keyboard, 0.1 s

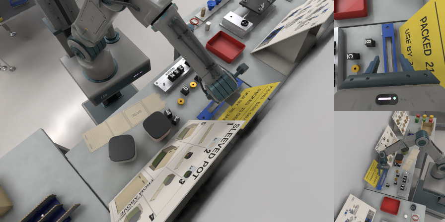R 230 607 351, 35 86 38, 73 1 -68, 58. Camera 670, 1 91 41, 100 -1 0

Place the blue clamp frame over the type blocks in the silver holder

> f3
